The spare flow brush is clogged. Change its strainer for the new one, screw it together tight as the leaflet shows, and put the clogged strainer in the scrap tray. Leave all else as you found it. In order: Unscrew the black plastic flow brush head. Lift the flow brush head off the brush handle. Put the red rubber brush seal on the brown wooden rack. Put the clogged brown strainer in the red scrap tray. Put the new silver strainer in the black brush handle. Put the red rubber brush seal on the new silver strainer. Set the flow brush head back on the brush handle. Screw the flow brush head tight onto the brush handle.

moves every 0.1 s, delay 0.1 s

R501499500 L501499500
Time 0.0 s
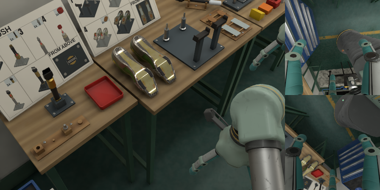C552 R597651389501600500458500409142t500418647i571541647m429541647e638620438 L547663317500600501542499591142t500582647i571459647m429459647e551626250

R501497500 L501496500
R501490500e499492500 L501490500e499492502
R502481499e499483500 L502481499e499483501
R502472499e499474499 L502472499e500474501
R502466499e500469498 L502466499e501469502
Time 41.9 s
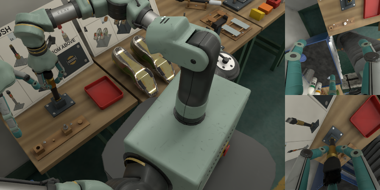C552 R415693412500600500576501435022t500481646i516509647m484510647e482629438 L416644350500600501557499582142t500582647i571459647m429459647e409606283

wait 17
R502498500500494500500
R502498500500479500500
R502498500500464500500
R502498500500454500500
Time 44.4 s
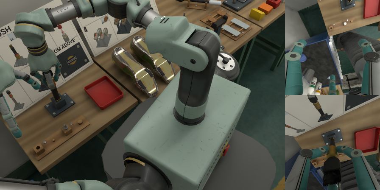C552 R416693412499600500600501496022t500480646i516509647m483509647e482627438 L416644350500600501557499582142t500582647i571459647m429459647e409606283

R502498500500448500500
R502498500500448500500i497497498m507497497
R502498500500448500500
R502498500500448500500
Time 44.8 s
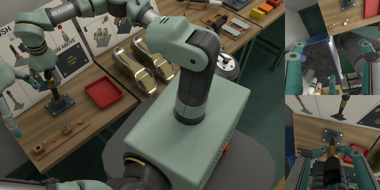C552 R416693412500600500582500558022t500480646i516509647m484509647e482625437 L416644350500600501557499582142t500582647i571459647m429459647e409606283

R502498500500454500500
R502498500500469501500
hold
hold
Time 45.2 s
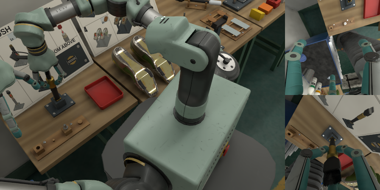C552 R416693412500600500553501585022t500480646i517509647m484509647e482625437 L416644350500600501557499582142t500582647i571459647m429459647e409606283

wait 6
R502497500
hold
R502496500
Rt500506498i494497497m508497496
R502496500m509496496
R502496500i493496497
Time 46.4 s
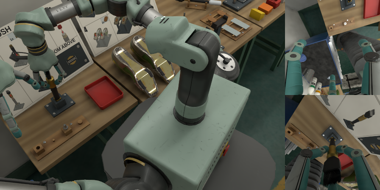C552 R416693412499600499551501586022t500481646i517509647m484509647e483624437 L416644350500600501557499582142t500582647i571459647m429459647e409606283

Rt500506498
R502496500
hold
hold
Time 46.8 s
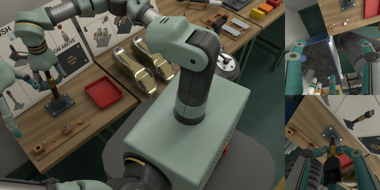C552 R416692412499600499551501586022t500481647i516509647m484510647e483624437 L416644350500600501557499582142t500582647i571459647m429459647e409606283

R502497500
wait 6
R502498500
R502499500
R502500500
hold
R502501500t500504498i495498498m506496497
hold
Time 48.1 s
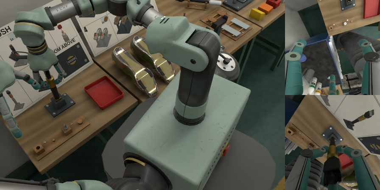C552 R416692412499600499551501586021t500481647i516509647m484510647e483624437 L416644350500600501557499582142t500582647i571459647m429459647e409606283

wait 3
Rt500503499i497499498m504498498
Rt500501500i499500500m501500500
Rt500499500i501501500m499501500
Rt500497500i502501500m498501500
Rt500496500i503502500m497502500
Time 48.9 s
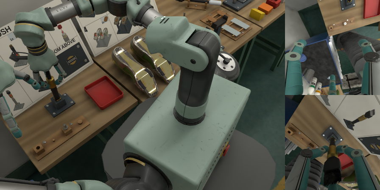C552 R416693412499600499551501586024t500480647i517510647m483511647e483624437 L416644350500600501557499582142t500582647i571459647m429459647e409606283

Rt500496500i503502500
Rt500498500
Rm498501500
Rm499500499
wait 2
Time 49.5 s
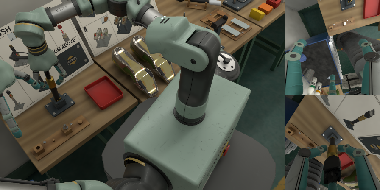C552 R416692412499600499551501586032t500476647i521512647m479512647e483624437 L416644350500600501557499582142t500582647i571459647m429459647e409606283

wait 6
Rt500495500i505503500m495502500
hold
Ri504502500m496502500
hold
R502499501500502500500
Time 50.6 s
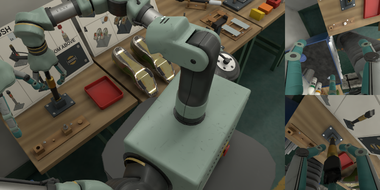C552 R416692412499600499551501586041t500471647i525514647m475514647e483624437 L416644350500600501557499582142t500582647i571459647m429459647e409606283

R502499501500507500500
R502499500500514500500
R501499500500523500500
R501499500500532500500
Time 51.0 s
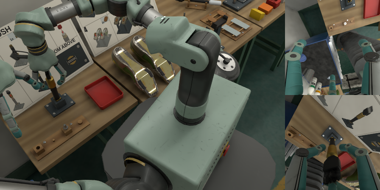C552 R416693412499600500562501579042t500471647i525514647m475514647e483625437 L416644350500600501557499582142t500582647i571459647m429459647e409606283

R502499500500541500500
R502498500500548500500
R502498500500555500500
R502498500500559500500
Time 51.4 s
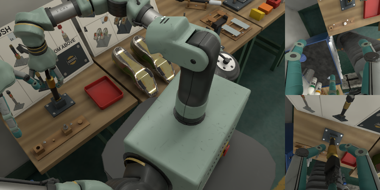C552 R416692412499600500592501539042t500471647i525514647m475514647e482625437 L416644350500600501557499582142t500582647i571459647m429459647e409606283

R502499500500561500500
R502499500500562500500
R502499500500562500500
R502499500499563500500
